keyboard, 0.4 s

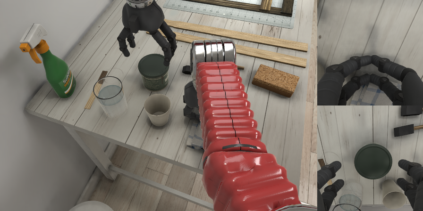R -61 438 471, 0 100 0, 93 0 -37, 97, tips 18 -57 147, 18 56 147, -18 57 147, -18 -57 147. L 71 545 347, 0 99 17, 100 0 -2, 0, tips 19 7 144, 18 -4 143, -18 -5 144, -18 5 144. Camera 561, -6 82 56, 100 8 0

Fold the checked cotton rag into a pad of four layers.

L> a1 r3 thumb 0 5 5 index 0 -8 7 middle 0 -9 7 ring 0 9 8
